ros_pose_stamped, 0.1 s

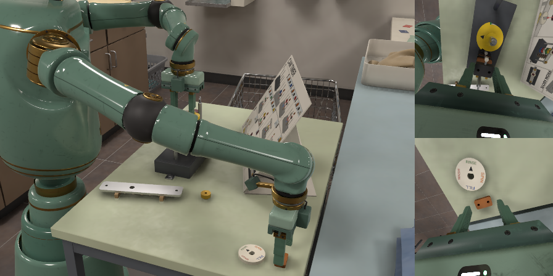R 517 -588 33, 0 0 -100, 60 80 0, 58. L 392 -111 161, 0 0 -100, 84 -55 0, 40. Base. Camera 189 -1278 662, 20 87 -44, 97 -23 0
right_pose: {position: {x: 0.5170, y: -0.5879, z: 0.0325}, orientation: {x: -0.318, y: -0.948, z: 0.000, w: 0.001}}
right_gripper: {position: 0.0580}
left_pose: {position: {x: 0.3916, y: -0.1108, z: 0.1612}, orientation: {x: -0.879, y: -0.476, z: 0.002, w: 0.000}}
left_gripper: {position: 0.0395}
base: {forward: 0.0000, left: 0.0000, turn_left: 0.000}

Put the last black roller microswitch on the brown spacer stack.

right_pose: {position: {x: 0.5171, y: -0.5878, z: 0.0325}, orientation: {x: -0.318, y: -0.948, z: 0.000, w: 0.001}}
left_pose: {position: {x: 0.3919, y: -0.1107, z: 0.1587}, orientation: {x: -0.879, y: -0.476, z: 0.002, w: 0.000}}
left_gripper: {position: 0.0285}
base: {forward: 0.0001, left: 0.0000, turn_left: 0.000}
